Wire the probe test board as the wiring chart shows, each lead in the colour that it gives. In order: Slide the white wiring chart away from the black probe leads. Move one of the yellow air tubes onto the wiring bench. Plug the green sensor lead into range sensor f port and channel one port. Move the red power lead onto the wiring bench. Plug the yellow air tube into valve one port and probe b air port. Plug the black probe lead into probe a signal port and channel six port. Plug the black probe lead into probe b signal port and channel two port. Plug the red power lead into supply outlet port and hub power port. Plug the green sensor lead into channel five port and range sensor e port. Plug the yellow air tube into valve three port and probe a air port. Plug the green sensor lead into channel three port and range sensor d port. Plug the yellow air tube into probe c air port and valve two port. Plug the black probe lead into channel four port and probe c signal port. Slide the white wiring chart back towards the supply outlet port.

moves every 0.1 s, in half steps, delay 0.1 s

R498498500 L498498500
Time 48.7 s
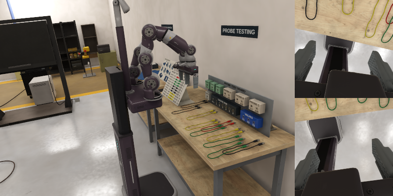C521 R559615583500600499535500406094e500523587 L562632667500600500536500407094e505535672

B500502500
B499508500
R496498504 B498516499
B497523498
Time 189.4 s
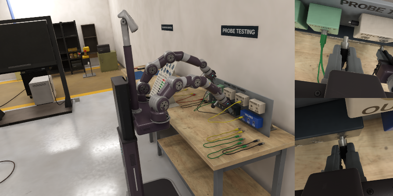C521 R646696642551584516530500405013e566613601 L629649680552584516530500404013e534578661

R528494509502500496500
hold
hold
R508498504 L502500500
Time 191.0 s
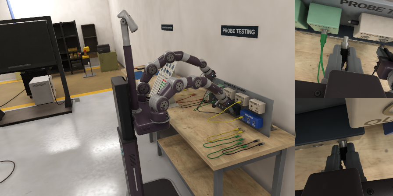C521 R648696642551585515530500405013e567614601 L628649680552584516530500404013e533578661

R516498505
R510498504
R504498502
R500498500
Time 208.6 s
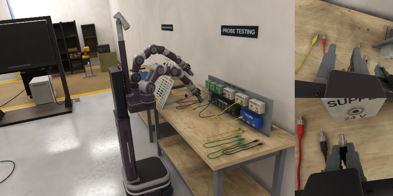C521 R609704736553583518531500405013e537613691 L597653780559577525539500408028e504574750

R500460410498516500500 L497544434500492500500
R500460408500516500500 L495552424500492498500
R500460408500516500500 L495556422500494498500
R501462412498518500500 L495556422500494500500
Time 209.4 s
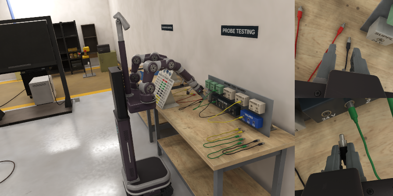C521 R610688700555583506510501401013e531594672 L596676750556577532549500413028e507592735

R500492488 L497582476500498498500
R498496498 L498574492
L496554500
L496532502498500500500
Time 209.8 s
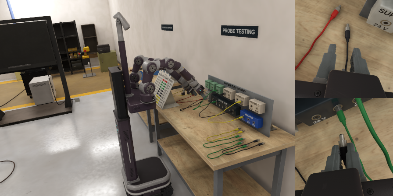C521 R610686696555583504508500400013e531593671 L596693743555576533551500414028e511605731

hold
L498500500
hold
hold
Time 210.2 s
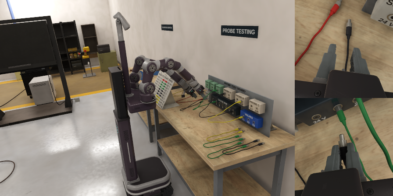C521 R610686696555583504508500400013e531593671 L596698743555577533551500414028e511608731

hold
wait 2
R496498502
hold
hold
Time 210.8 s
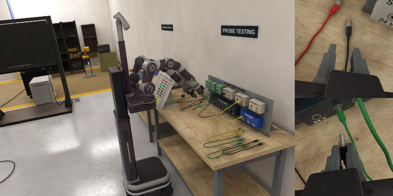C521 R610686696555583504508500400013e530593671 L596698743555577533551500414028e511608731

hold
L514510505502496500500
L531522513502494500500
L543530516500492498500
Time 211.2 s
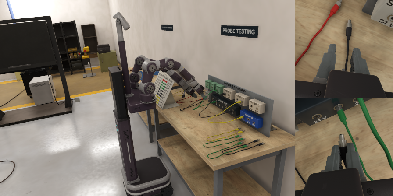C521 R610686696555583504508500400013e530593671 L597699744555577534552500415028e513610731

L549532518500492498500
R498498500 L549534518500492498500
L543534516500494498500
L531532515
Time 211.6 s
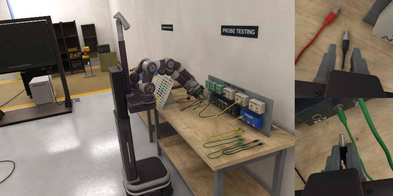C521 R610686696555583504508500400013e530593671 L608706748552577537558500418028e522620731

L518528511
L508518504
L500510500
L498506500
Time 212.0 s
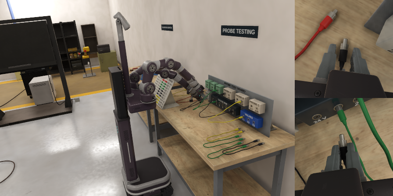C521 R610686696555583504508500400013e530593671 L613713750552576538559500419028e526628732

L498506500500500500500
L498506500
hold
L498500500
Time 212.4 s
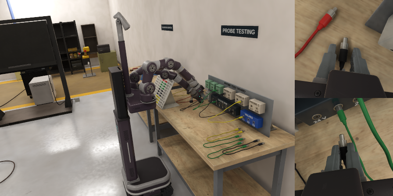C521 R610686696555583504508500400013e530593671 L613715750552576538559500419028e526630732

hold
L498498500500500500472
hold
hold
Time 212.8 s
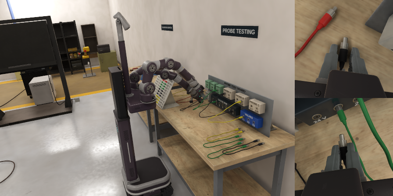C521 R610686696555583504508500400013e530593671 L613715750552576538559500419014e526630732

hold
L498486500
L498464500
R500486502 L496440500500502500500
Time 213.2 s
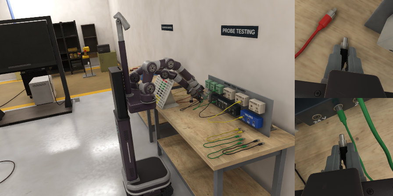C521 R610686696555583504508500400013e530593671 L613713750552576538558500419013e526629732

R508468504500496500500 L496420500500504500500
R516446507500490500500 L498408500500508500500
R524428509500488500500 L500400500500514500500
R526416511500488500500 L500394500500516502500
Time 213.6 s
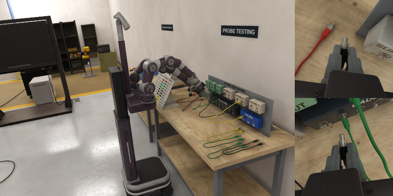C521 R613677697555583507513500401013e531588670 L613695750555576535554500416013e523616733

R529408513500486500500 L498392500500516502500
R526408511500486502500 L494394500500514500500
R522406511500488500500 L492392502500512500500
R520406511500490500500 L492392502500512502500
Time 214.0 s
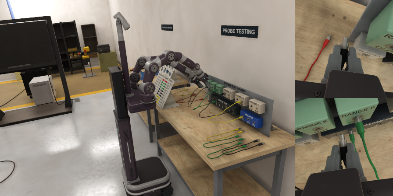C521 R619658700553584512522500402013e532578669 L613672749559576528544500410013e518597735

R518412509500490500500 L490394502500512502500
R516426507500492500500 L492394504500512500500
R510446506500494500500 L492398502500512500500
R504468502 L492414502500510502500
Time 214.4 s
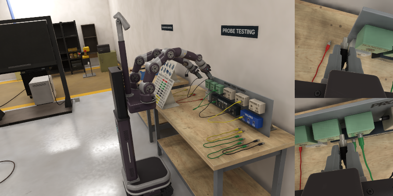C521 R624640702552584515529500404013e532574668 L611649750561576523535500406013e511582737

R500486500 L494434502500508500500
L496460500500506500500
L498482500
hold
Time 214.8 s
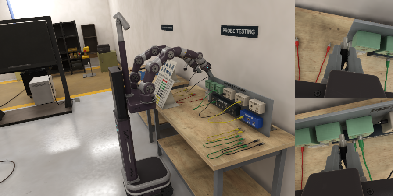C521 R624638702552584516529500404013e532573667 L610637750561576520530500405013e507576739

R498498500
hold
hold
B500493500
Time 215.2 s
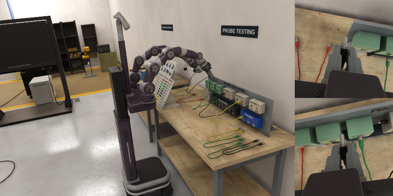C521 R624638702552584516529500404013e532573668 L611638750561576520530500405013e508576739

B500481500
B499469500
B499458500
B499448501
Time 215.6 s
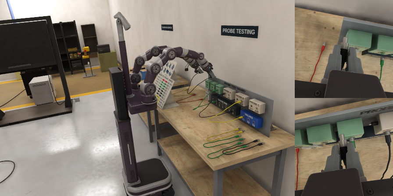C521 R627638693552584515529499404013e534573660 L613638742562576519530500405013e510576731

B499442501
B499439500
B499439500
B499441501
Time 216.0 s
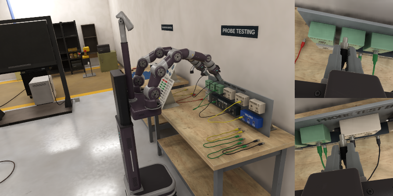C521 R634638668552584516529500404013e541573637 L620638716561576520530500405013e516576708

B500447501
B500456500
B499466500
B499478500
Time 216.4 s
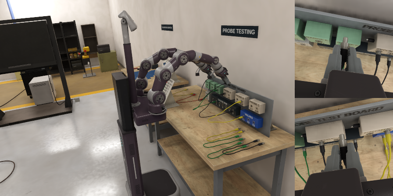C521 R641638646552584516530501404013e548573614 L627638694561576520531501405013e523576685

hold
hold
hold
hold
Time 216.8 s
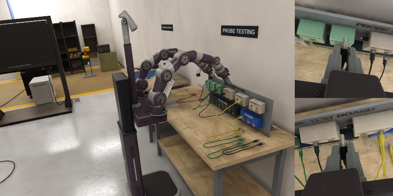C521 R641638644552584516530500404013e549573609 L627638692561576520531500405013e524575680

hold
hold
hold
hold
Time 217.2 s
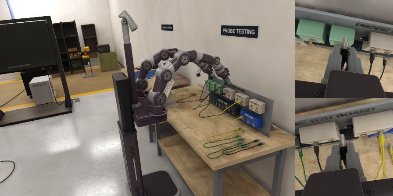C521 R641638643552584516530500404013e549573609 L628637691561576520530500405013e525576680

hold
hold
R498500496 L498502498
R501508478 L500520488
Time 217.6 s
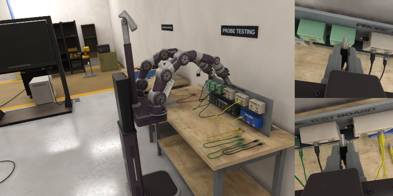C521 R641638644552584516530500404013e549573609 L628638692561576520530500405013e525576680

R507518458 L501544478
R510530442 L503570470
R510540434 L503590466500502500500
R502542454 L501600476
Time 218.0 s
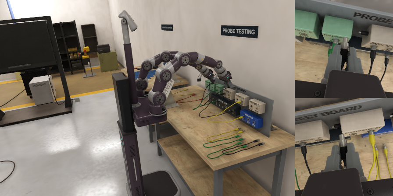C521 R643643634552584516530500405013e550574605 L628650687561577520530501405013e527580678

R493536482 L498604492
R492518498 L496604502
R494504502 L494594508
L494574506
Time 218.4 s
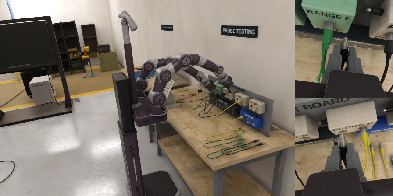C521 R643650629552584516530500404013e551575603 L629673685561577520530501405013e533591677

L496548504
L496524502
L496506502
hold
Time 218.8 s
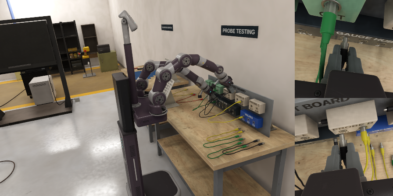C521 R643650629552584516530500404013e551575603 L628683686561577519530500404013e535600677

hold
hold
hold
R500520502 L498518498498500500500
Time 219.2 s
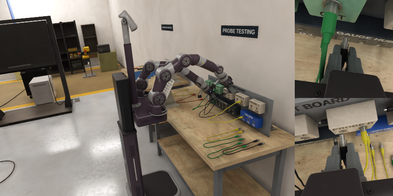C521 R643650629552584516530500404013e551575603 L628683686561577519530500405013e535600677

R502544502 L500538498
R506560504500500498500 L502550498
R506568504 L502550498
R508552506 L506534500
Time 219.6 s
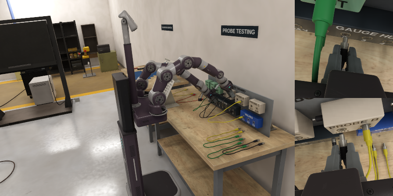C521 R644661630552584516530500404013e555579604 L629692685561577519530500405013e536606677

R510532506 L510516504
R512512506 L512504506
R514502505 L512500506
R514498505 L512498506
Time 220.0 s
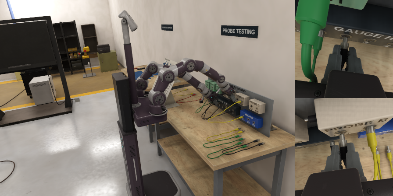C521 R647667631552584516530500405013e559584606 L632695686561577519530500405013e539611677

R512498506 L512498504
R510498504 L510498504
R508498504
hold
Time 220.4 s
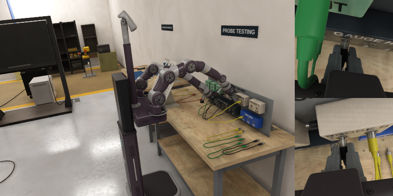C521 R649667632552584516530500405013e561586606 L633696687561577519530500405013e541612677

hold
R512498506 L512496504
R520498507 L520496505
R526496509 L526496507
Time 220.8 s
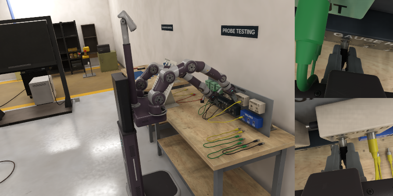C521 R650667632551584516530500404013e562587606 L634695687561577519530500405013e542612677

R530496511 L532496509
R524496509 L526496507
hold
R516496505 L514496503
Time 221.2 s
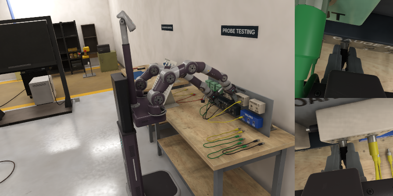C521 R651667632550585515530500404013e563589607 L635696687560578519530500405013e544613678

R506498502 L506496502
R500498500 L500496500
R496498500 L496496498500500498500
L496496498
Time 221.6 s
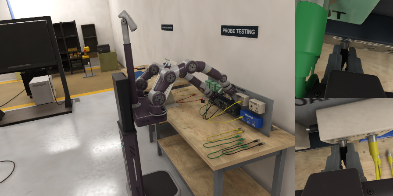C521 R651667632552584516530500405013e562587606 L635696687561577519530500405013e542612678

hold
hold
R496498500500500498515 L496496500500500500515
hold
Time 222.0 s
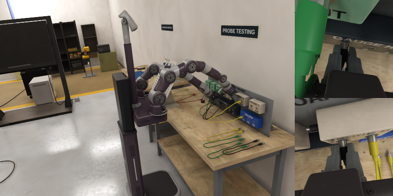C521 R651667632552584516530500404018e561587606 L635696687561577519530500405018e542612677

hold
hold
R494488498 L492490498
R484470497 L484474495
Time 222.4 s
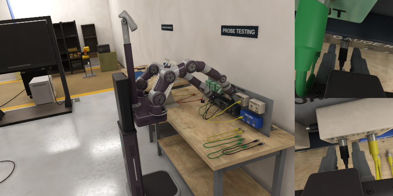C521 R650667632553584516530500404028e561586606 L634695687561577519530499405028e541612677

R474450493500498500500 L478452493502502500500
R468432493 L478432493
R472434495 L480420493
R480448497 L486412493
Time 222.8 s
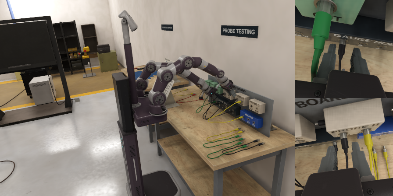C521 R645656631553583517530500405028e555579604 L631684685562576519530500404028e537603677

R488468498 L488410492
R494486500 L490408492
L490410494
L490416494
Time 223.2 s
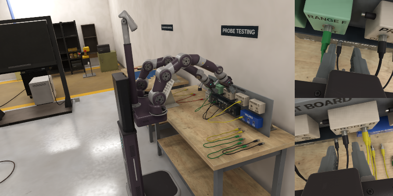C521 R643650630553584516530500405028e551575604 L629664684562576519530500404028e532589676

L492430496
L494450498
L496468500
hold
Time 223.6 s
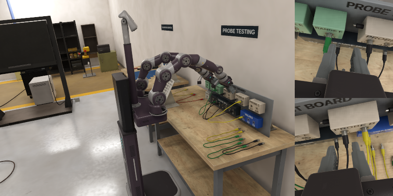C521 R643650630552584516530500405028e551575604 L628650683562576519530500404028e527581676

L498496500
L498498500
hold
hold
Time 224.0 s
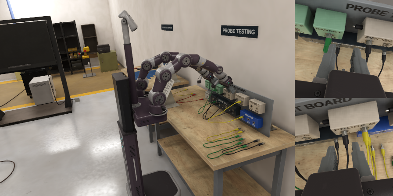C521 R643650630552584516530500405028e551575604 L628650683561577519530500404028e527580676

hold
hold
hold
hold
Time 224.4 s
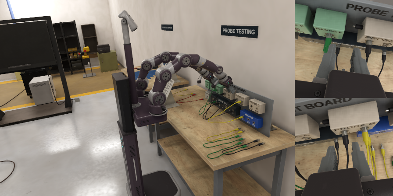C521 R643650630552584516530500405028e551575604 L628650683561577519530500404028e527580676

hold
hold
hold
hold
